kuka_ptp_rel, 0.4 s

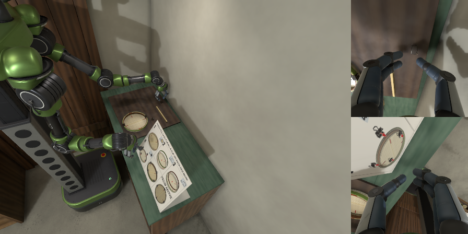R joints 37 -15 131 39 -100 118, 352 -338 98, 0 -1 -100, -79 -61 0, 13, tips 0 -15 145, 12 15 147, -12 15 147. L joints -13 41 53 -10 -58 -163, 743 77 77, -5 0 -100, 100 1 -5, 28, tips 0 23 145, 12 -22 146, -12 -22 146. Torso joints 636. Base. Camera 253 -890 1035, 38 56 -74, 88 -47 10

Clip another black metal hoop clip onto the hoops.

R: GRIP(13.6)
L: PTP_REL {A1 0.23, A2 0.73, A3 -2.60, A4 0.04, A5 2.13, A6 -0.08}
